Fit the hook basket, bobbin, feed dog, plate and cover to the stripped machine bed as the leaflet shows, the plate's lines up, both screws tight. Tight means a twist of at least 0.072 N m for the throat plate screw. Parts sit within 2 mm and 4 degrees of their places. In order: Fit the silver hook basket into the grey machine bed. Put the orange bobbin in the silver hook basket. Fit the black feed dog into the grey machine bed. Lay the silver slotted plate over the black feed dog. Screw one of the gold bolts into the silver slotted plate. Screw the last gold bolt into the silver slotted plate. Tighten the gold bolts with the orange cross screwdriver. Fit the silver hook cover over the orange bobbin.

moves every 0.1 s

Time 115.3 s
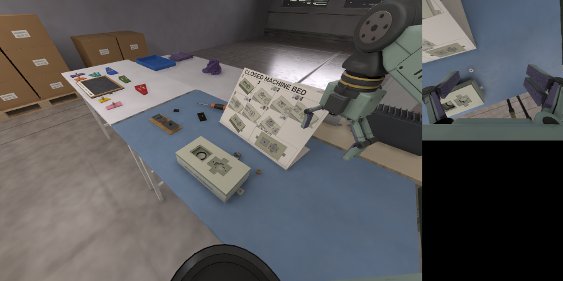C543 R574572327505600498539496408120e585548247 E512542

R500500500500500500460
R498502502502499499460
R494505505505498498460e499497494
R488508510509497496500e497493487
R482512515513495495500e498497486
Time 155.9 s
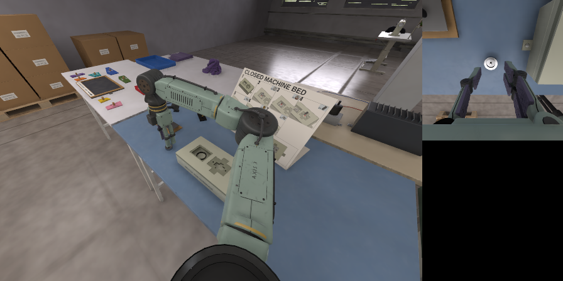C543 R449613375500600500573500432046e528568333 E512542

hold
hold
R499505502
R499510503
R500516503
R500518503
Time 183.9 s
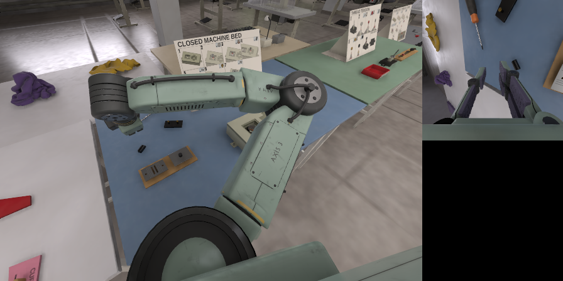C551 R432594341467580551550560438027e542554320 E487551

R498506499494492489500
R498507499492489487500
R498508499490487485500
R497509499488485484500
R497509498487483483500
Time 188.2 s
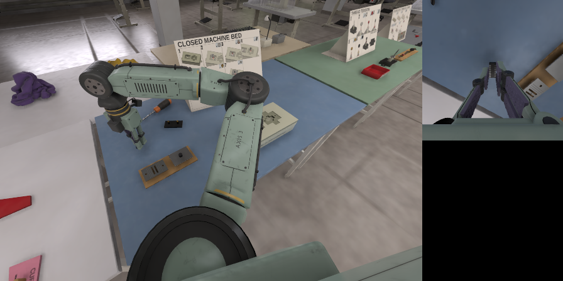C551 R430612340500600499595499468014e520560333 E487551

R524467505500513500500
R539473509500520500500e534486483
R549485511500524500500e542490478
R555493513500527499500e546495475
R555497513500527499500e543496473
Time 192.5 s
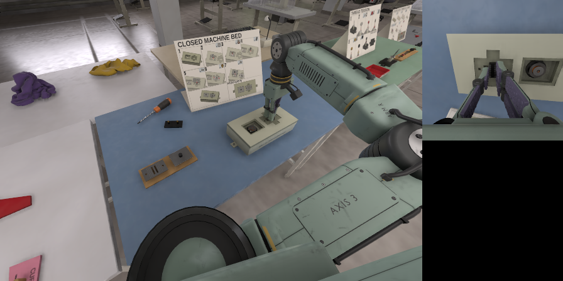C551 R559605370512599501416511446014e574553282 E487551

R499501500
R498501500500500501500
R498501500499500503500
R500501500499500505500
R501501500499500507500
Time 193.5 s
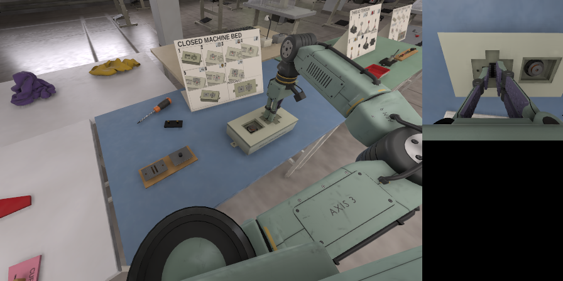C551 R559607370500600499415500447014e574556281 E487551

hold
hold
hold
R500500500500500500540
R500500500500500500540
R500500500500500500540
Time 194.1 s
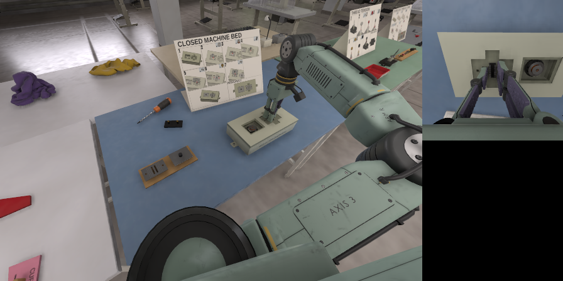C551 R559607370500600499415500447023e575556282 E487551

R500500500500500500540
R501500500500500500536
hold
hold
hold
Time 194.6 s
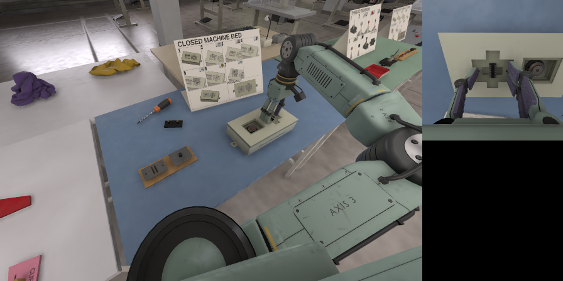C551 R559607370500600499415500447060e575556281 E487551

hold
hold
hold
hold
R499497500
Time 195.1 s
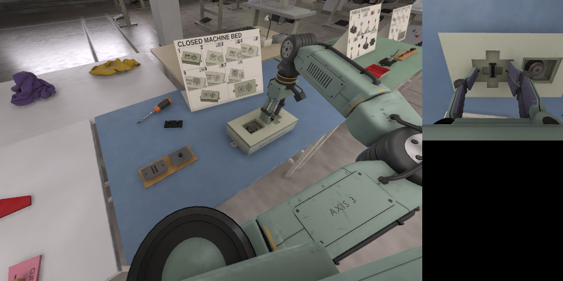C551 R559607370500600499415500447062e575556281 E487551

R499491500
R497481499502501500500
R494474497503503499500
R484474492507507498500e501483482
R469480485514512497500e505482468
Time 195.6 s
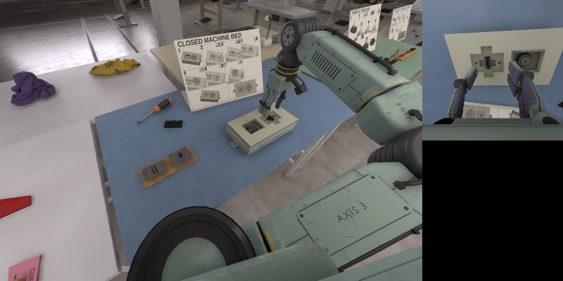C551 R554596367503600508412506453063e574551278 E487551

R457489479519516497500e510495462
R453496477521518498500e511508466
R450501477520520501500e508506472
R450501477518519504500e503498479
R448501476515518507500e500494487
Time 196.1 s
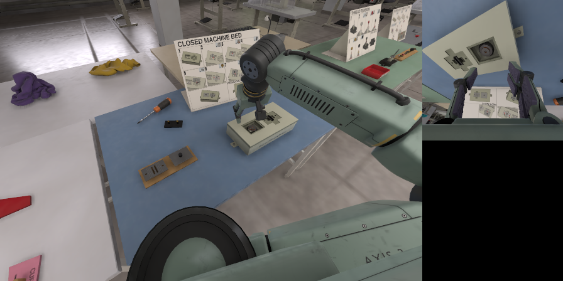C551 R531595356511592537402518487063e578549262 E487551

R448501475512518510500e498493495
R450501476507517513500
R449501475504516515500e500508518
R449501476501516516500e499509526
R449501476499516517500e493498526
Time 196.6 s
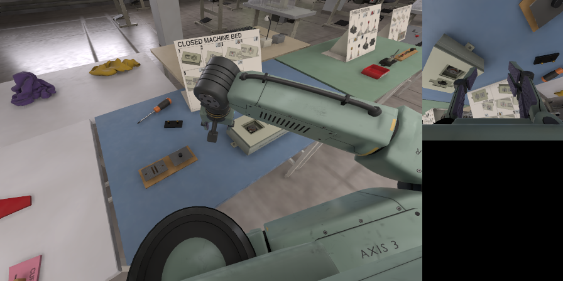C551 R501595342504588547403492523063e577549266 E487551

R448502475496516516500e488489529
R448503474494517514500e485495542
R448505475491518512500e479502557
R448507475488518511500e472502561
R448509474484518508500e462500564
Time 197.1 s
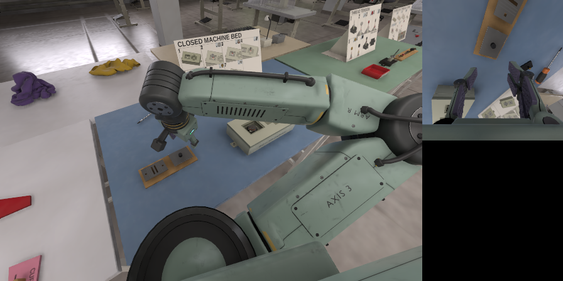C551 R474597328497594533419478555063e567546290 E487551

R449510473482519505500e455497561
R452512475481519503500e452503556
R456513476482518501500e453503547
R465516481485514500500
R476520487490509500500
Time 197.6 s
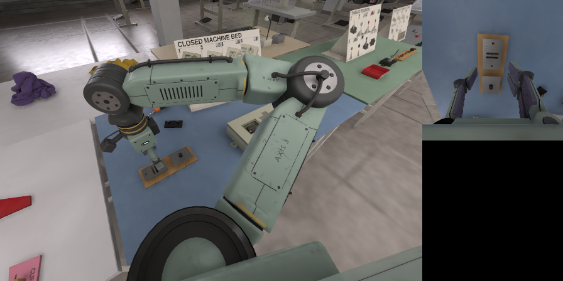C551 R452605316501600504441497580063e543546317 E487551

R486522493494505501500
R494518497497503501500
R498512499
R500507500
R500504500
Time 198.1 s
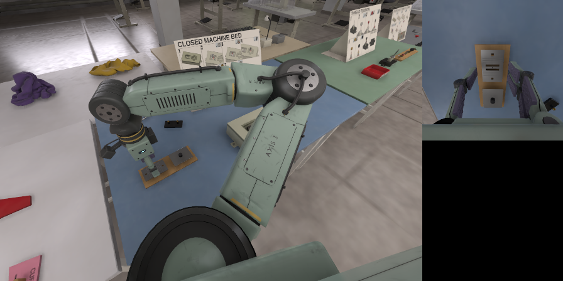C551 R449612315500600500444500583063e539549321 E487551

hold
hold
hold
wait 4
R501505500
R501510500
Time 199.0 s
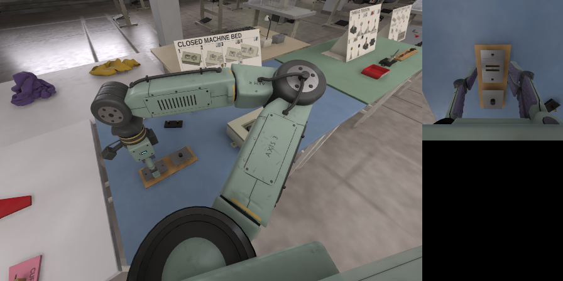C551 R449614315500600500444500583063e539549321 E487551

R501511500
R500509500
R500507500
R500505500
hold
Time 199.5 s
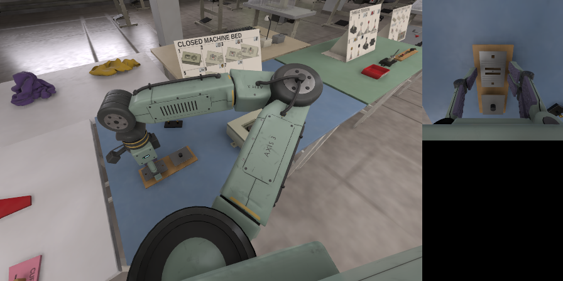C551 R449618315500600500444500583063e539551321 E487551

hold
hold
R500500500500500500476
hold
hold
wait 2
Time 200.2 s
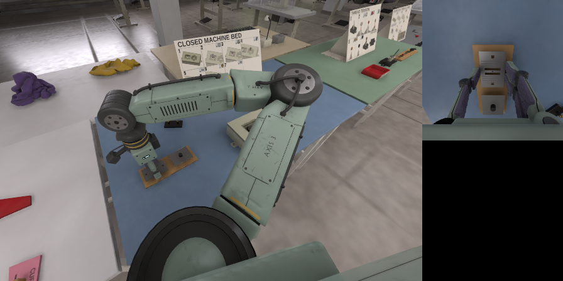C551 R449618315500600500444500583050e539551321 E487551

hold
hold
hold
R500497500
R500491500
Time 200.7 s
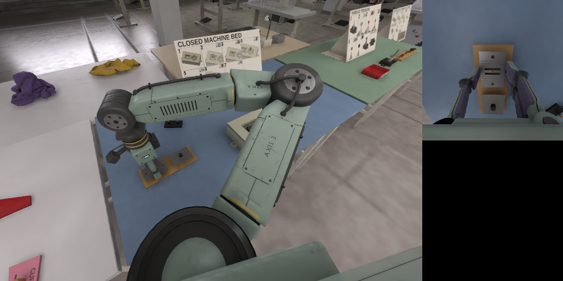C551 R449617315500600500444500583050e539551321 E487551

R501482501
R503474502
R511470505e511490488
R523470511e522494481
R535477518e532502476
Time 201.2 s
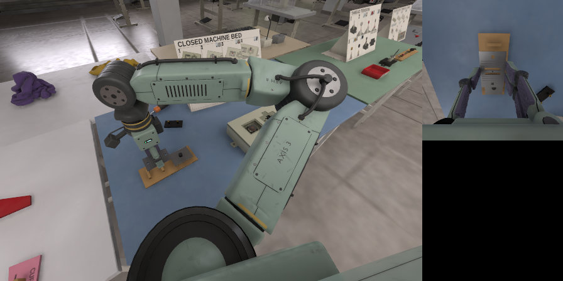C551 R456603318500600500444500583050e545547316 E487551

R544488522
R548495524
R549497524500501499500
R549496524
R548496525e526510471
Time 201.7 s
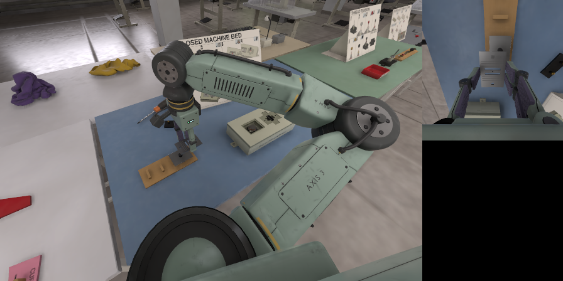C551 R482600331499600500444500583050e564556301 E487551

R549497525e521496466
R549497525e518493467
R548496524e515501474
R548496525e512498476
R549497525501501499500e508492477
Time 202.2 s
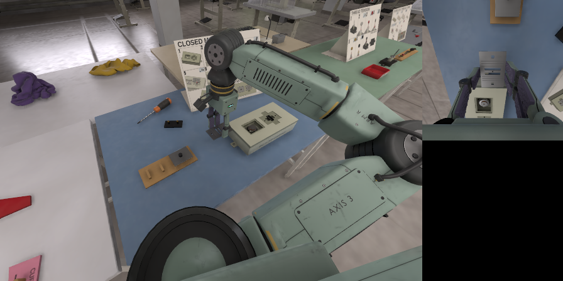C551 R508598344500600500444500583050e573556285 E487551

R550496525501501499500e506495482
R548496524e505502489
R548496525e504505494
R549496525e502504498
R548497524500501500500e501503500
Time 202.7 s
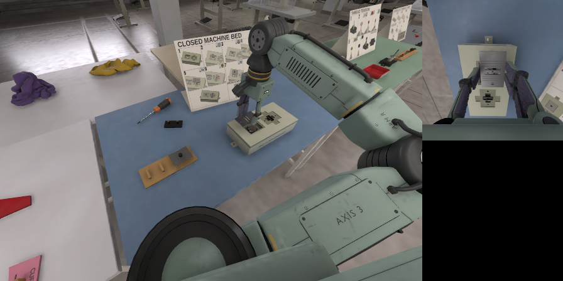C551 R531596356500600500445500584050e575556280 E487551

R548497524e498493500
R548496525e495486501
R546497524e495491505
R541499522e496500509
R532507517
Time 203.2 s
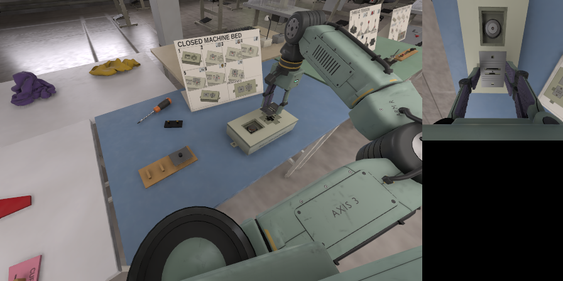C551 R557594368499600499446500584050e574553282 E487551

R519517511
R508521505
R502518502501500499500
R500512500
R499507500
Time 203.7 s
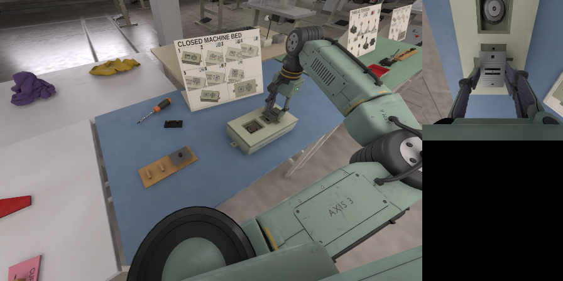C551 R562603371500600500446500584050e575558283 E487551

R499503501
hold
R500501500
hold
hold
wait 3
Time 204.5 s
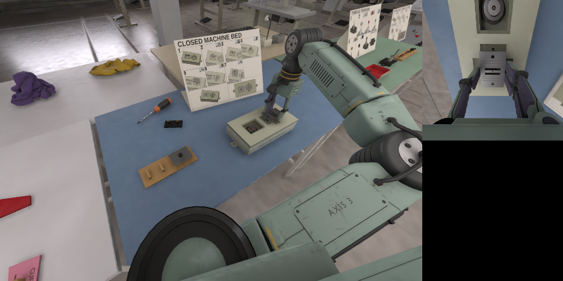C551 R562604371500600500446500584050e575559283 E487551

R497500498501501500500
R494500496503501500500
R494501496504500500500e504498489
R496502497504500500500
R498502499504500500500
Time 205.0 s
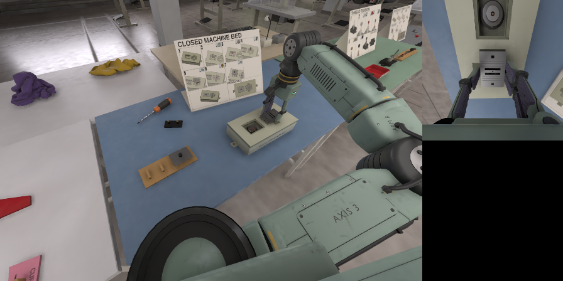C551 R560605370501600505447496584050e576559279 E487551

R499503500504500499500
R500503500
R500502500
R500501500
R500501500
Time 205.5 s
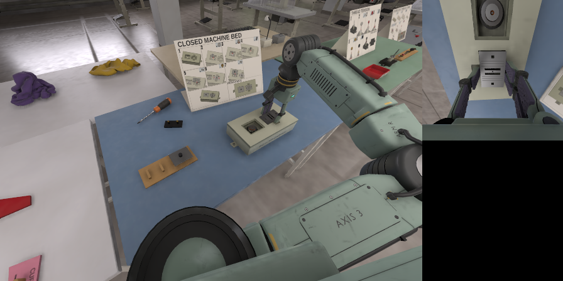C551 R560606370501600509446493584050e577560277 E487551

R499501499
R498501499500500501500
R499501499499500502500
R499501500497500503500
R500501500497500503500
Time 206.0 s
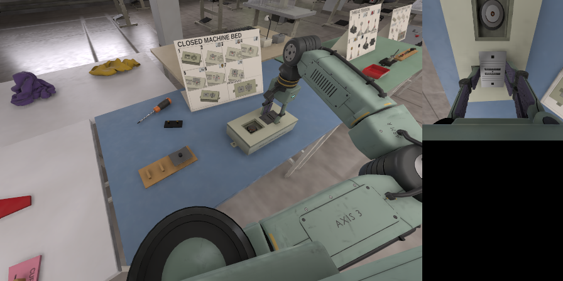C551 R559607369499600507447493584050e577561277 E487551

R499501500498500503500
R500500499
R500501498499500500500
hold
hold
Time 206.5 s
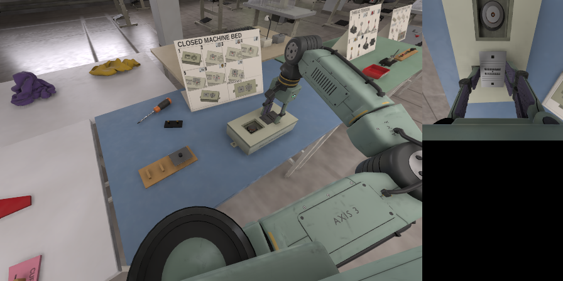C551 R560607369498600505447494584050e577561278 E487551

R500501499500500501514
R500501499500500501507
hold
hold
hold
hold
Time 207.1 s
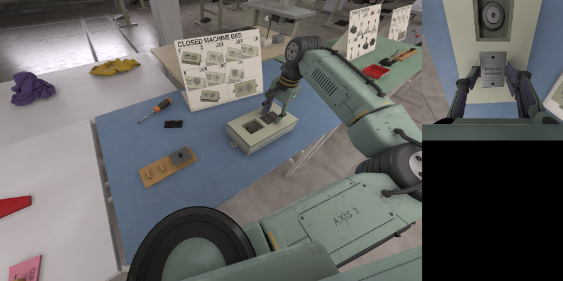C551 R560607369497600505447494584057e577561278 E487551

R500494500500500500461
R500487500
R496478500502496499500
R491472501504491498500e498487496
R479475502510479494500e500488491
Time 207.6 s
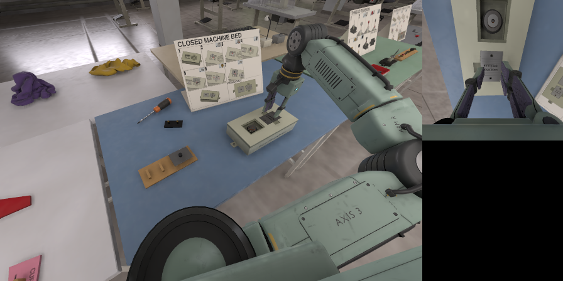C551 R558600369497600507443493582034e576558278 E487551

R468483503515468490500e504496485
R461492503518461486500e506504484
R459498504518459483500e506506486
R456501504517459479500e504505491
R456501504516460476500e502501495
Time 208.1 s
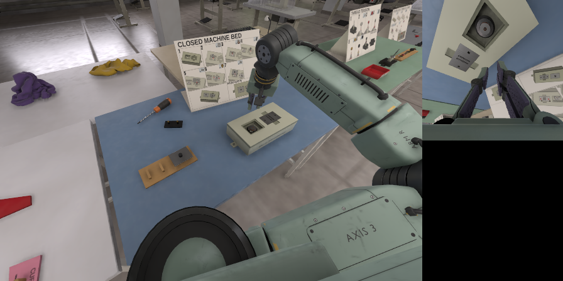C551 R538594371509591540402500522018e579558271 E487551

R455501503513460475500e499497501
R453500503510459474500e496493507
R451500503506459474500e493490514
R450500503502458474500e489487520
R451501503497459475500e486484525
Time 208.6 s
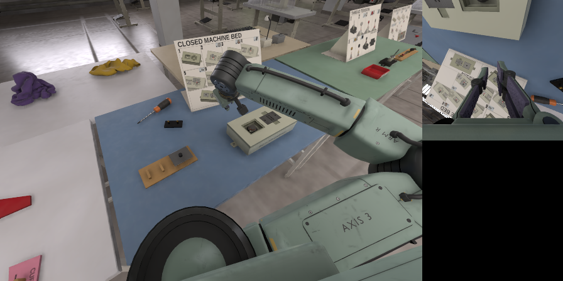C551 R512594373510578562424546453018e575553277 E487551

R451502502494459476500e482484530
R450504502489458477500e480498541
R453506501485459478500e476503546
R454508501482459479500
R455508500479459481500
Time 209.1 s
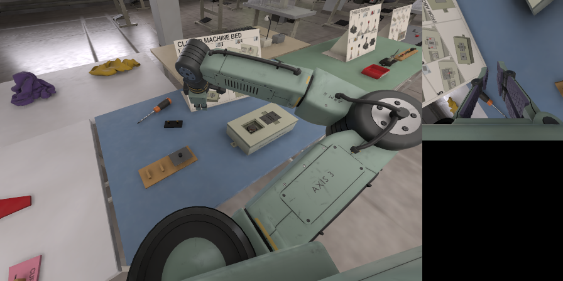C551 R486597374501588547501547412018e563549298 E487551

R456509500478459484500
R458509500478458488500
R461510500479461492500e459509539
R465511500482465495500e460510533
R472516500486472497500e469512525
